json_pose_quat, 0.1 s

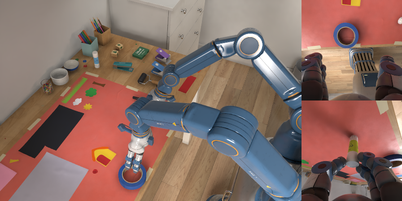R 606 -63 860, 31 27 -91, -69 73 -2, 20, tips 0 -23 116, 15 20 117, -15 20 117. L 526 164 929, 0 0 -100, 0 -100 0, 115, tips 0 72 116, 15 -71 117, -15 -71 117. Camera 251 677 1821, 29 -62 -73, -90 -43 1
{"right": {"position": [0.606, -0.063, 0.860], "rotation": [0.200, -0.363, 0.907, 0.070], "gripper": 0.020, "thumb": [0.000, -0.023, 0.116], "index": [0.015, 0.020, 0.117], "middle": [-0.015, 0.020, 0.117]}, "left": {"position": [0.526, 0.164, 0.929], "rotation": [0.000, -1.000, 0.000, 0.000], "gripper": 0.115, "thumb": [0.000, 0.072, 0.116], "index": [0.015, -0.071, 0.117], "middle": [-0.015, -0.071, 0.117]}}

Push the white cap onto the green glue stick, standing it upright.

{"right": {"position": [0.607, -0.063, 0.855], "gripper": 0.005, "thumb": [0.000, -0.019, 0.115], "index": [0.013, 0.017, 0.116], "middle": [-0.013, 0.017, 0.115]}}
